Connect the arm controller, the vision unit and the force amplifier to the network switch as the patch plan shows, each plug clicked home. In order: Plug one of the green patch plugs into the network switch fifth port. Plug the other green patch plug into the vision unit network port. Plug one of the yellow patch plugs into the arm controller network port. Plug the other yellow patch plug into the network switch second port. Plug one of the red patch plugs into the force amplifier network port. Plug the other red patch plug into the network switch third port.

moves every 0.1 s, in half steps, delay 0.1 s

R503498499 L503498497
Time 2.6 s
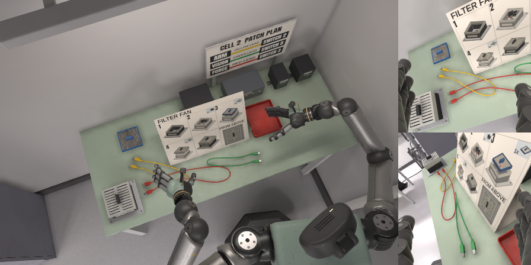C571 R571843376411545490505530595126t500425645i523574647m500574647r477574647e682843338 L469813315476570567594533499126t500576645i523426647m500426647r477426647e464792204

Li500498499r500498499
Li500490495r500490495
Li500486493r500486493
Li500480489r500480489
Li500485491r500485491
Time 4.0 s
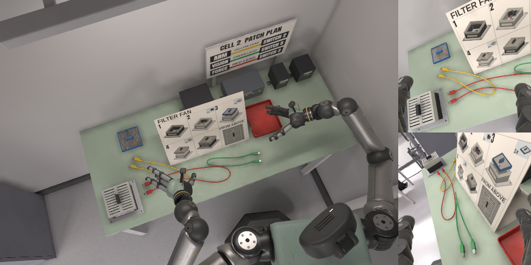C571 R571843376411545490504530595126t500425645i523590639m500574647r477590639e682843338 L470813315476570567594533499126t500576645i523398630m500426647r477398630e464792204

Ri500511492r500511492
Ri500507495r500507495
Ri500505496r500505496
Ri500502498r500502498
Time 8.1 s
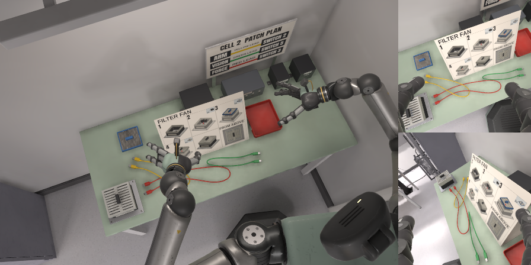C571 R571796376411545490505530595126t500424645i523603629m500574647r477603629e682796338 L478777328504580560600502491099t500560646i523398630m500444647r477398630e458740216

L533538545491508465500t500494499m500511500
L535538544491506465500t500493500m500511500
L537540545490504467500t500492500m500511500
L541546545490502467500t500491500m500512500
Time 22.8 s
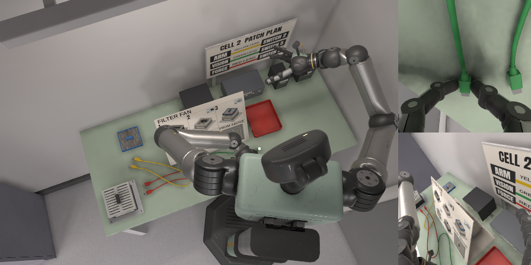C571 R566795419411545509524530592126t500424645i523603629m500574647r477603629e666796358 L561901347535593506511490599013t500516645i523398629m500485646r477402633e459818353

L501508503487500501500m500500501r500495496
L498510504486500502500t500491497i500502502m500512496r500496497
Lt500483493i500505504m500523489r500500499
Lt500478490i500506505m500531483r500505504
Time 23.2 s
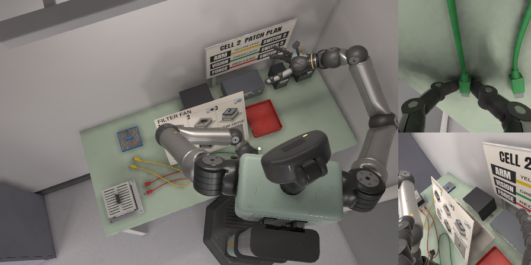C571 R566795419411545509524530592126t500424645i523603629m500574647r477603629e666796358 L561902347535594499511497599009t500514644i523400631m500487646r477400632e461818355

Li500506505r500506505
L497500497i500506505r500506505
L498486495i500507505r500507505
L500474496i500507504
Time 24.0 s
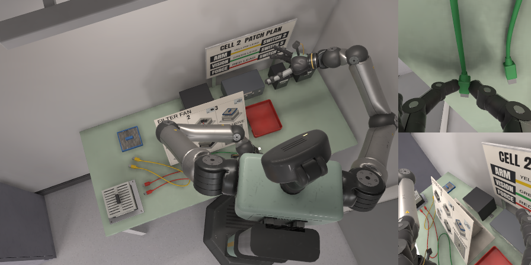C571 R566795419411545509524530592126t500424645i523603629m500574647r477603629e666796358 L561894347534594499511497599009t500514644i523416642m500487646r477414641e461816358

Li500507503
L501496498
hold
hold
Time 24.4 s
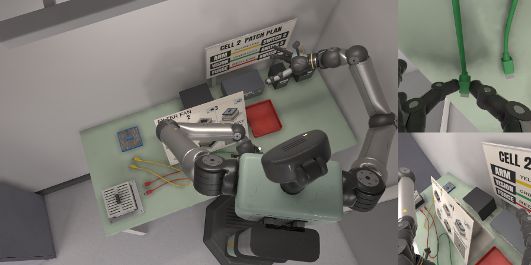C571 R566795419411545509524530592126t500424645i523603629m500574647r477603629e666796358 L561893347534594499511497599009t500514644i523423645m500487646r477417643e461815359

hold
hold
hold
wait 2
R517516497504496500500t500503500m500497500e517496490 L507478505500502496500
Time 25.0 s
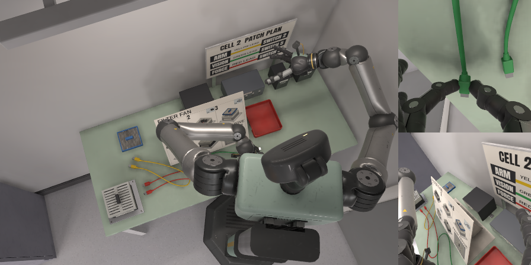C571 R566795419411545509524530592126t500424645i523603629m500574647r477603629e666796358 L561893347534594499511497599009t500514644i523423645m500487646r477417643e461815359

R535534496512494499500t500507500m500493500e536494479 L512454512498504490500
R550546496518492499500t500510500m500491500e540502470 L521434518497504488500
R559556495520490500500t500511500m500490500 L525418522498506486500
R563562497520488500500t500509500m500490500 L529410524497506483500
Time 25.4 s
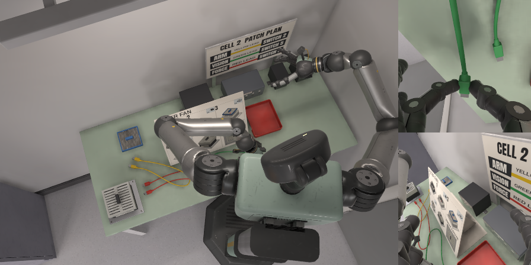C571 R575805418411545508519519596112t500434645i523603629m500564647r477603629e674797351 L565880351542590496514498599009t500514644i523423645m500487646r477417643e460809362

R562564494521488503500t500508499m500489499 L528404526496506481500
R559562491518492504500t500506499m500489499 L526404525496508481500t500489495m500517492
R555560485516494503500t500506500m500489500 L524402524496508481500t500487494m500520490
R543550482512496503500t500507500m500490500 L523402523496508481500t500485493m500523488e484456517
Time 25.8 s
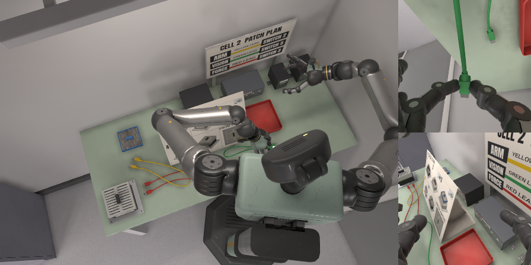C571 R589819417410542508511506599090t500442645i523603629m500550646r477603629e681801342 L571859357555583491519499598009t500514644i523423645m500487646r477417643e458801366

R532542481508498501500t500508500m500489500 L521400522495508478500t500483492m500526486e484456512
R523532482505500502500t500509500m500489500 L517400521495510478500t500481491m500529484
R521528483504500502500t500509500m500488500 L516398518495510478500t500480490m500530483
R519526482502500501500t500509500m500488500 L512398516493510475500
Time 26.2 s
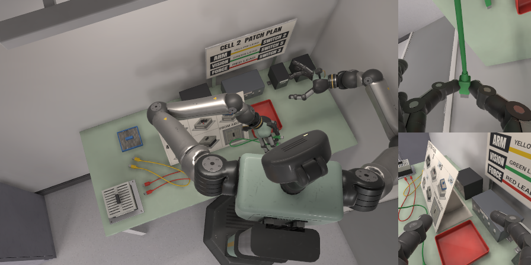C571 R595827413409540509510501599069t500451645i523603629m500537646r477603629e685804336 L576836362566573483525500597008t500514644i523423645m500488645r477417643e454792369

R518526479502502501500t500509500m500488500 L511400516493512475500
R516526479502502501500t500508500m500488500 L509398515493512475500
R516526479501502503500t500509500m500495500 L509398515492512474500
R516524479501504503500t500510500m500496500 L507400514492512474500
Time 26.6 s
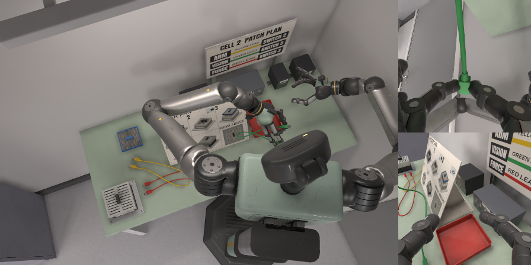C571 R599833410408539511512500599046t500460645i523603629m500524647r477603629e688805329 L579814366577558474533500595008t500514644i523423645m500488645r477417643e451787368

R515526476501504503500t500511499m500498500 L507400514491512476500
R516524474502504501500t500512499 L509398515491512476500
R514526473500504500500t500503499i500500501m500495499r500500501 L510398513491512476500e509486510
R515524476499504502500t500511497i500497503m500481493r500497503 L506402516491510476500t500483492m500527486e509486510
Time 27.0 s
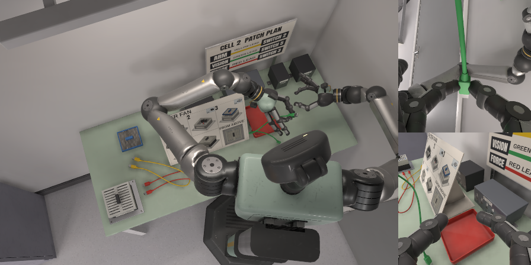C571 R602839405409538514515500599033t500471645i523603629m500522646r477603629e690807322 L581791369583542463541500591008t500514644i523423645m500488645r477417643e452784370

R513526475501504503500t500502500i500499500m500500501r500499500 L500408520490508478500t500488495i500501501m500519491r500501500
R513526475501504503500t500503501m500505502 L494422519492504483500t500491497m500515494
R513524475499504502500t500501501i500504496r500504496 L492436518495500487500t500492497m500513495r500502501
R515524476500504500500i500504496r500504496 L490448517494500489500r500503501
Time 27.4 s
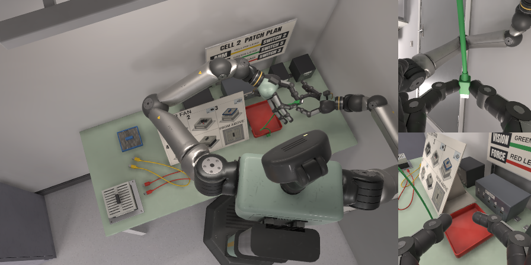C571 R606845400408536516518500598028t500475645i523599633m500520647r477599633e693808315 L581774374586529458543500590009t500514645i523423646m500487646r477418644e453782371

R515526476502504501500m500502500 L487452518496500489500i500499500
R513526475501504503500 L485454520497496492500
R515524476499504502500 L484456521497496492500r500502501
R513524475499504502500 L481458522497496492500
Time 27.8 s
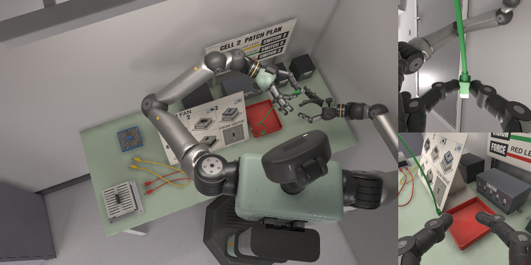C571 R609851395409535519521500598028t500476645i523599633m500522647r477599633e695808308 L578764379589521459542500591009t500514645i523422646m500487646r477421645e452781371

R513524475501504503500i500504496r500504496 L481460522496494494500
R513524475502504501500 L481458524496494494500
R512522479 L481458524497494492500
R508514488500502500500i500504496r500504496 L480458522499494493500
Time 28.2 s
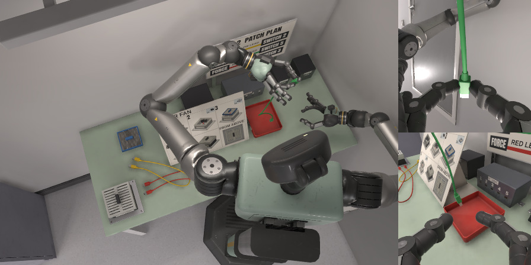C571 R612856390409534522523500597029t500476645i523598633m500522647r477598633e696807303 L574755385591516463538500593009t500514645i523422646m500487646r477423646e451779370

R502504495 L481460522499494493500
L482462521499496493500
Ri500504496r500504496 L483466519498496495500
L490480509
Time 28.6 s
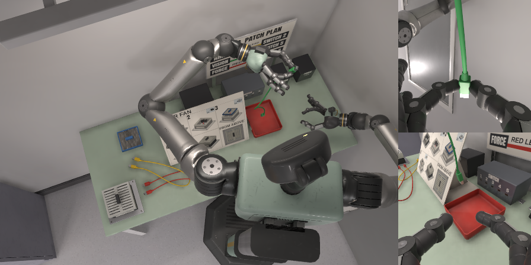C571 R613857390409534522524500597029t500476645i523598633m500522647r477598633e696807302 L570747391593511466534500594009t500514645i523422646m500487646r477423646e450778369

hold
L499498497
Ri500506494r500506494
hold
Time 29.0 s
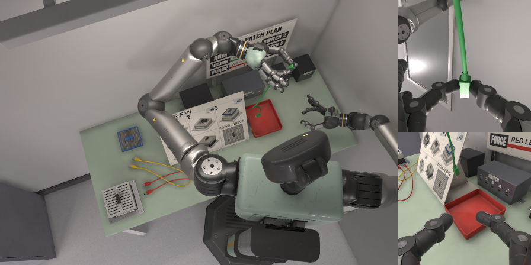C571 R613857390409534522524500597029t500476645i523598633m500522647r477598633e696807302 L570746391593511466534500594009t500514645i523422646m500487646r477423646e450778370

Ri500504496r500504496
Ri500504496r500504496
R497498497 L498500495
Ri500504496r500504496
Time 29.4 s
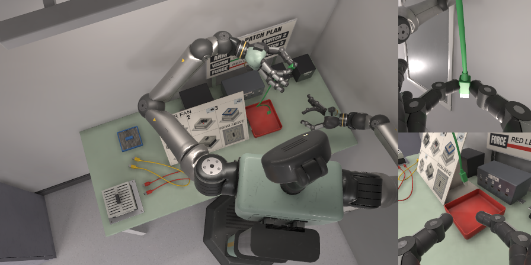C571 R613857390409534522524500597029t500476645i523598633m500522647r477598633e696807302 L570746391593511466534500594009t500514645i523422646m500487646r477423646e450778369

hold
hold
hold
Ri500504496r500504496
